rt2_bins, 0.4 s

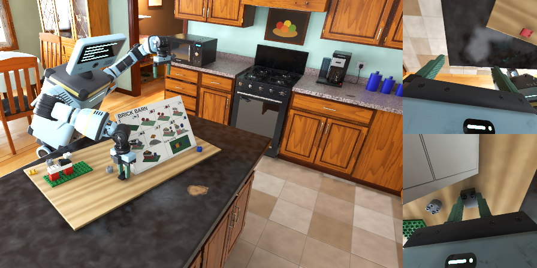R 534 -459 38, 0 0 -100, 93 -36 0, 31. L 471 302 293, 0 0 -100, -47 -88 0, 110. Base. Camera 1025 -1449 831, -13 87 -47, 98 18 7

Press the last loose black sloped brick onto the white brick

0 75 110 164 128 127 121 255 128 128 128 128 128 128 0 128 128 128
